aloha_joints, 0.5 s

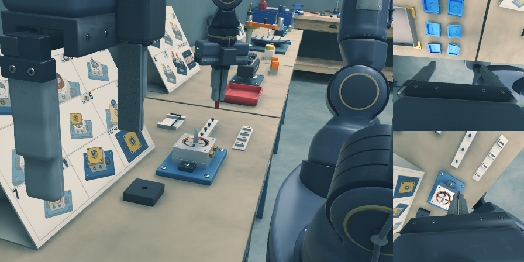R joints 2 4 7 118 -23 62 70, 346 -242 148, -1 0 -100, -81 -59 1, 3. L joints -9 -11 -19 97 -23 90 -11, 303 385 284, 0 0 -100, 0 -100 0, 110. Torso joints 530. Base. Camera 167 625 402, 23 -90 -36, -96 -27 7
[-0.152, -0.193, -0.339, 1.693, -0.409, 1.564, -0.194, 1.00, 0.042, 0.063, 0.120, 2.061, -0.407, 1.089, 1.222, 0.03, 0.530, 0.000, 0.000, 0.000]

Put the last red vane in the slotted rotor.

[-0.152, -0.193, -0.339, 1.693, -0.408, 1.565, -0.194, 1.00, -0.128, 0.199, 0.195, 1.995, -0.416, 1.102, 1.853, 0.00, 0.530, 0.000, 0.000, 0.000]
